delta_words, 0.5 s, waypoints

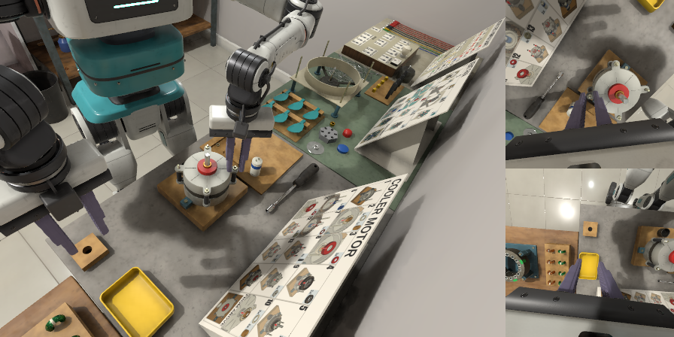R -210 454 209, 0 100 0, 69 0 72, 39. L 29 534 450, 1 100 0, -99 1 -11, 18. Base. Camera 654, 10 76 64, 99 -13 0

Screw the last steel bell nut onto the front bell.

L left 8 up 23 away 32 ccw 7 open 4 B500500500
